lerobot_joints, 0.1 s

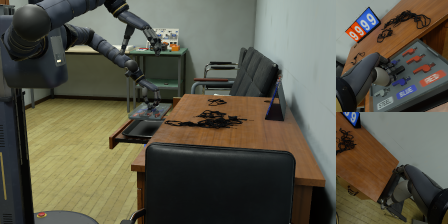R joints 114 63 -83 123 -98 89 -120, 471 -236 1116, 0 0 -100, 100 0 0, 96, tips 15 -12 123, 21 106 124, 4 106 125, -13 107 122, -28 104 102. L joints 47 89 -77 113 55 -25 35, 451 398 790, 4 -6 -100, -98 18 -5, 10, tips 16 -36 124, 23 -61 126, 4 -61 125, -12 -61 122, -27 -57 109. Torso joints 641. Base. Camera 626 -1516 1234, -4 97 -24, 100 5 1
{"right_j1.pos": 114.1, "right_j2.pos": 62.6, "right_j3.pos": -83.4, "right_j4.pos": 122.6, "right_j5.pos": -97.6, "right_j6.pos": 89.1, "right_j7.pos": -120.3, "right_grip.pos": 100, "right_thumb_x.pos": 15.0, "right_thumb_y.pos": -12.0, "right_thumb_z.pos": 123.1, "right_index_x.pos": 21.1, "right_index_y.pos": 105.7, "right_index_z.pos": 124.2, "right_middle_x.pos": 4.0, "right_middle_y.pos": 106.2, "right_middle_z.pos": 125.3, "right_ring_x.pos": -12.5, "right_ring_y.pos": 106.7, "right_ring_z.pos": 121.6, "right_little_x.pos": -28.2, "right_little_y.pos": 104.4, "right_little_z.pos": 102.2, "left_j1.pos": 46.8, "left_j2.pos": 88.5, "left_j3.pos": -77.5, "left_j4.pos": 113.2, "left_j5.pos": 54.7, "left_j6.pos": -25.0, "left_j7.pos": 34.5, "left_grip.pos": 10, "left_thumb_x.pos": 15.6, "left_thumb_y.pos": -35.8, "left_thumb_z.pos": 124.2, "left_index_x.pos": 23.0, "left_index_y.pos": -60.7, "left_index_z.pos": 125.9, "left_middle_x.pos": 4.4, "left_middle_y.pos": -60.6, "left_middle_z.pos": 124.9, "left_ring_x.pos": -11.9, "left_ring_y.pos": -60.5, "left_ring_z.pos": 121.6, "left_little_x.pos": -27.1, "left_little_y.pos": -56.8, "left_little_z.pos": 109.0, "t1.pos": 641.2, "forward.pos": 0.0, "left.pos": 0.0, "turn_left.pos": 0.0}

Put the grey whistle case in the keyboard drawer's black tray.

{"right_j1.pos": 114.1, "right_j2.pos": 62.8, "right_j3.pos": -83.3, "right_j4.pos": 122.8, "right_j5.pos": -97.5, "right_j6.pos": 89.1, "right_j7.pos": -120.3, "right_grip.pos": 100, "right_thumb_x.pos": 14.9, "right_thumb_y.pos": -11.9, "right_thumb_z.pos": 123.1, "right_index_x.pos": 21.1, "right_index_y.pos": 105.6, "right_index_z.pos": 124.3, "right_middle_x.pos": 3.9, "right_middle_y.pos": 106.2, "right_middle_z.pos": 125.3, "right_ring_x.pos": -12.6, "right_ring_y.pos": 106.7, "right_ring_z.pos": 121.6, "right_little_x.pos": -28.2, "right_little_y.pos": 104.3, "right_little_z.pos": 102.2, "left_j1.pos": 43.6, "left_j2.pos": 85.5, "left_j3.pos": -78.8, "left_j4.pos": 109.9, "left_j5.pos": 47.2, "left_j6.pos": -21.7, "left_j7.pos": 40.0, "left_grip.pos": 0, "left_thumb_x.pos": 17.9, "left_thumb_y.pos": -68.9, "left_thumb_z.pos": 108.2, "left_index_x.pos": 20.3, "left_index_y.pos": -40.5, "left_index_z.pos": 117.6, "left_middle_x.pos": 4.4, "left_middle_y.pos": -51.3, "left_middle_z.pos": 120.6, "left_ring_x.pos": -12.2, "left_ring_y.pos": -56.2, "left_ring_z.pos": 119.7, "left_little_x.pos": -27.0, "left_little_y.pos": -56.7, "left_little_z.pos": 109.0, "t1.pos": 641.4, "forward.pos": 0.0, "left.pos": 0.0, "turn_left.pos": 0.0}
